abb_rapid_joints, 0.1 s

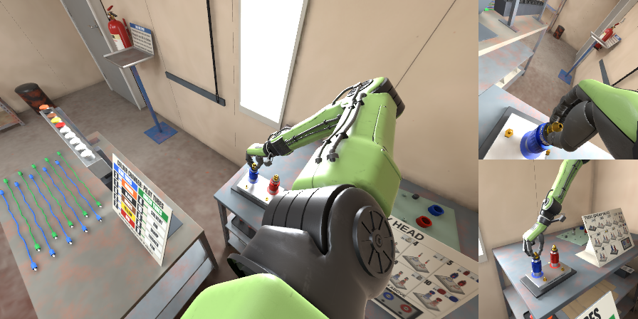R joints -53 90 94 -7 93, 364 -510 986, 0 -1 -100, 100 -7 0, 13, tips 15 29 125, 24 57 125, 6 59 125, -10 41 59. Torso joints 890. Base. Head -52 50. Camera 97 -61 1641, 39 -51 -77, -79 -61 0
MoveAbsJ [-53.0,89.7,94.4,-7.2,92.7], vmax, fine, tool0;
g_MoveTo 13.3;
Set_thumb [15.0,29.4,124.7];
Set_index [23.8,56.8,125.3];
Set_middle [6.2,58.7,125.1];
Set_ring [-10.1,41.5,58.7];
Set_torso [889.8];
Set_base [0.0,0.0,0.0];
Set_head [-52.1,50.0];

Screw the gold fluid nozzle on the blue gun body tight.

MoveAbsJ [-53.8,90.5,97.2,-14.2,99.6], vmax, fine, tool0;
g_MoveTo 0.0;
Set_thumb [15.4,39.5,121.6];
Set_index [22.9,52.5,123.8];
Set_middle [6.1,54.0,123.3];
Set_ring [-10.1,42.5,56.7];
Set_base [0.1,0.1,0.0];
